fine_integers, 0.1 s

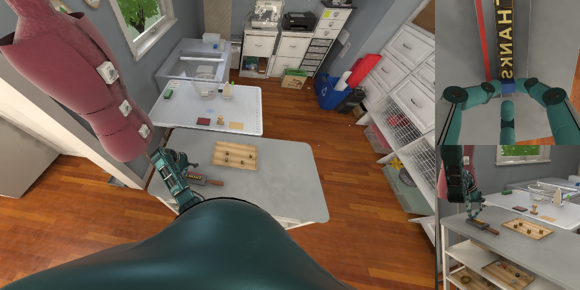R 413 256 792, -9 3 -100, -81 58 9, 22, tips 0 -17 153, 16 9 156, -19 11 153. Base. Camera 102 10 1551, 57 8 -82, 14 -99 0
41318,25571,79198,13971,-27349,-1095,2172,0,-1662,15285,1643,948,15623,-1896,1094,15256,0,0,0

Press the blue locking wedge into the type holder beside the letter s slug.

41319,25577,78990,13972,-27350,-1096,693,0,-1364,15174,1232,742,15470,-1893,1120,15252,-1,-1,3
